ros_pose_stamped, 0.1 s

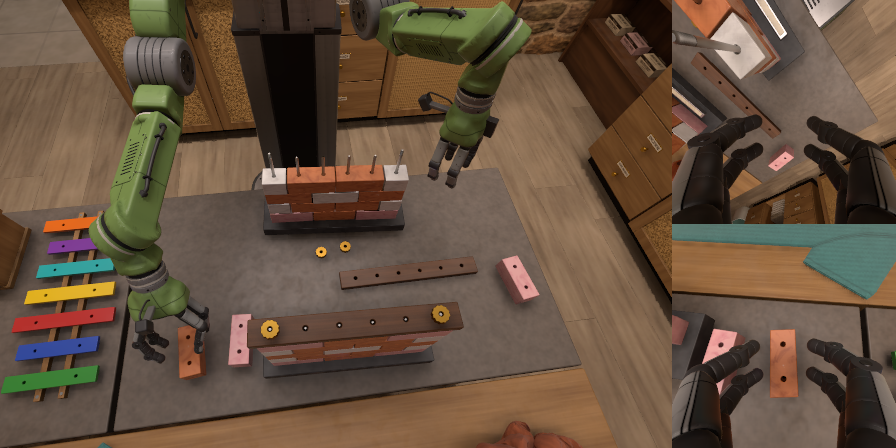R 665 -207 79, 53 10 -84, 18 -98 0, 52, tips 19 -34 147, 18 34 146, -18 34 146, -18 -33 146. L 382 328 220, 13 4 -99, -78 63 -8, 49, tips 18 33 146, 18 -32 146, -18 -32 146, -18 32 146. Base. Camera 800 61 782, -47 5 -88, 6 100 2
right_pose: {position: {x: 0.6648, y: -0.2069, z: 0.0790}, orientation: {x: -0.956, y: -0.086, z: -0.281, w: 0.028}}
right_gripper: {position: 0.0518}
right_thumb: {thumb_x: 0.0185, thumb_y: -0.0340, thumb_z: 0.1466}
right_index: {index_x: 0.0184, index_y: 0.0337, index_z: 0.1463}
right_middle: {middle_x: -0.0184, middle_y: 0.0339, middle_z: 0.1464}
right_ring: {ring_x: -0.0184, ring_y: -0.0334, ring_z: 0.1461}
left_pose: {position: {x: 0.3815, y: 0.3275, z: 0.2204}, orientation: {x: -0.433, y: 0.899, z: -0.010, w: 0.069}}
left_gripper: {position: 0.0488}
left_thumb: {thumb_x: 0.0183, thumb_y: 0.0325, thumb_z: 0.1461}
left_index: {index_x: 0.0184, index_y: -0.0323, index_z: 0.1465}
left_middle: {middle_x: -0.0184, middle_y: -0.0325, middle_z: 0.1463}
left_ring: {ring_x: -0.0184, ring_y: 0.0323, ring_z: 0.1462}
base: {forward: 0.0000, left: 0.0000, turn_left: 0.000}

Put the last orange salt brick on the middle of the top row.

right_pose: {position: {x: 0.6654, y: -0.2059, z: 0.0732}, orientation: {x: -0.955, y: -0.087, z: -0.281, w: 0.024}}
right_gripper: {position: 0.0521}
right_thumb: {thumb_x: 0.0181, thumb_y: -0.0343, thumb_z: 0.1461}
right_index: {index_x: 0.0184, index_y: 0.0340, index_z: 0.1463}
right_middle: {middle_x: -0.0184, middle_y: 0.0338, middle_z: 0.1462}
right_ring: {ring_x: -0.0184, ring_y: -0.0336, ring_z: 0.1461}
left_pose: {position: {x: 0.3818, y: 0.3277, z: 0.2203}, orientation: {x: -0.433, y: 0.899, z: -0.009, w: 0.069}}
left_gripper: {position: 0.0490}
left_thumb: {thumb_x: 0.0183, thumb_y: 0.0326, thumb_z: 0.1461}
left_index: {index_x: 0.0184, index_y: -0.0331, index_z: 0.1465}
left_middle: {middle_x: -0.0184, middle_y: -0.0329, middle_z: 0.1463}
left_ring: {ring_x: -0.0184, ring_y: 0.0317, ring_z: 0.1461}
base: {forward: -0.0001, left: 0.0000, turn_left: 0.000}
